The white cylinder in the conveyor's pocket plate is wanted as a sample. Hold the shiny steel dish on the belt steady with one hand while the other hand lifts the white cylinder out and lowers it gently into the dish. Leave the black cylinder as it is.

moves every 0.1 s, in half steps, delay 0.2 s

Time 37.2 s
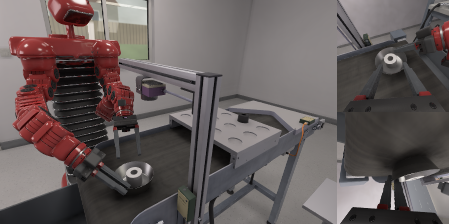C521 R474597345580558486535473590006e384558391 L471586370523561424404500472057e426573451

L472492535
L471494533
L475494531
L477496526e467494504
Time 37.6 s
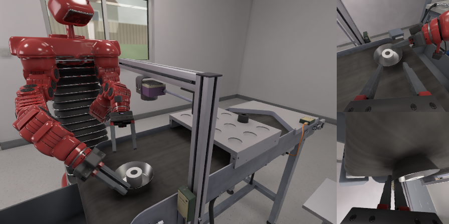C521 R474597345580558486535473590006e384558391 L465585377522562424404500472057e418573452

L481498522
L484500518e472488506
L488502512
hold
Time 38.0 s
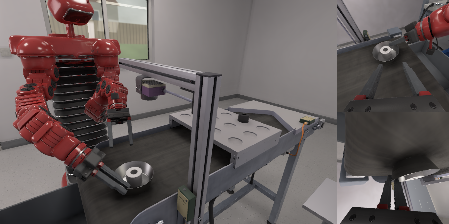C521 R474597345580558486535473590006e384558391 L461584382523561424404500471057e413572453

hold
hold
R499498503500500500515
R499498503500500500514
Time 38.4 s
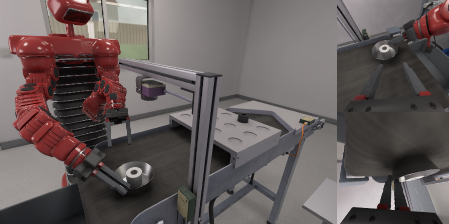C521 R474597345580558486535473590006e384558391 L460584383523562425404500471057e410571454

hold
hold
hold
hold
hold
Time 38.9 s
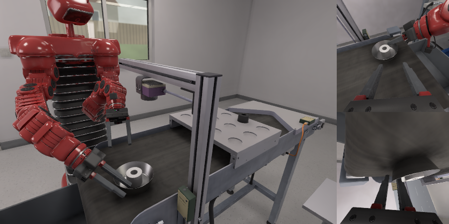C521 R474597345580558486535473590020e384558391 L460584383523562425404500471057e410571454

hold
hold
R500496504
hold
R500496504
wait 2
R496490502
R494482501
R491472500
R488464499
R484458499
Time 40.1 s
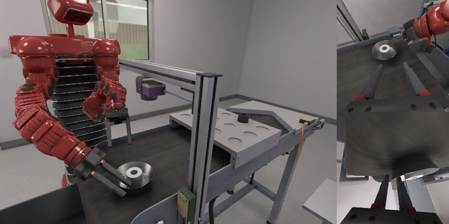C521 R474597345580558486535473590020e384557391 L460584383523562425404500471057e410571454

R479454498500500500540
R473450499
R470450501
R463452501
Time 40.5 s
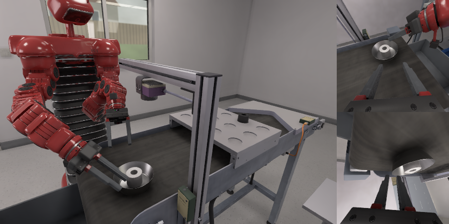C521 R471590344580558486535474590020e382555390 L460584383523562425404500471057e410571454

R462452504
R458456504
R457458506
R455464507
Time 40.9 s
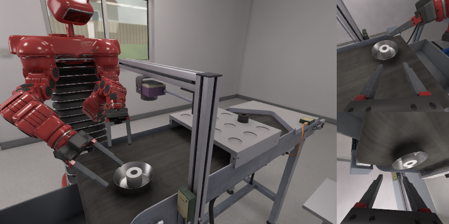C521 R466582344580559486536473590060e378554390 L460584383523562425404500471057e410571454

R457468506
R459474507
R462476508
R465482509
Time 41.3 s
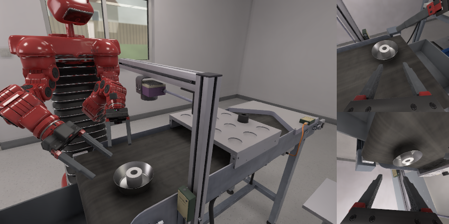C521 R458576345580559485536474590060e374555390 L460584383523562425404500471057e410571454

R471486509
hold
hold
R499498503
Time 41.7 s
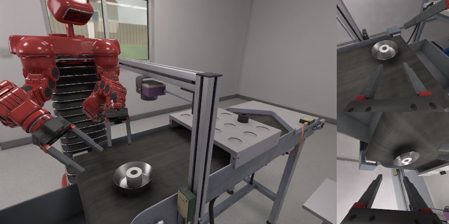C521 R452573346580558485536474590060e371557390 L460584383523562425404500471057e410571454

hold
hold
hold
hold
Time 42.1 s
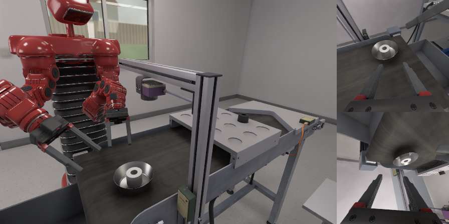C521 R451573346580559486535473590060e370557390 L460584383523562425404500471057e410571454

hold
hold
hold
hold
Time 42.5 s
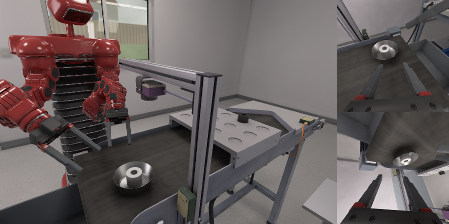C521 R451573346580559486535473590060e370557390 L460584383523562425404500471057e410571454

done
